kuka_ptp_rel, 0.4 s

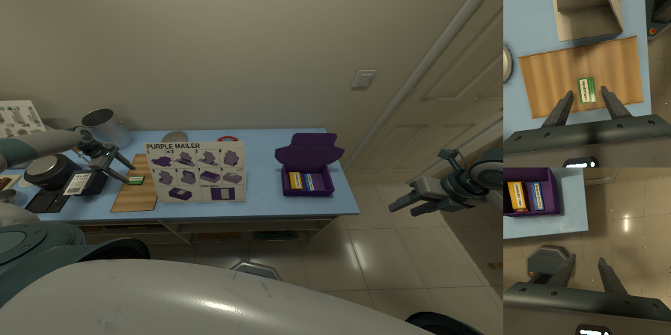R joints 49 79 -56 128 77 -86 48, 435 -430 239, 7 0 -100, -1 -100 0, 56. L joints 53 80 -85 69 107 -59 -94, 449 704 75, 4 -17 -99, -97 -25 0, 68. Torso joints 872. Base. Head 12 54. Camera 126 16 767, 57 12 -81, 21 -98 0

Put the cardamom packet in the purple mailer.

L: PTP_REL {A1 -3.33, A2 -3.76, A3 0.10, A4 -5.38, A5 1.97, A6 2.49, A7 -3.63}
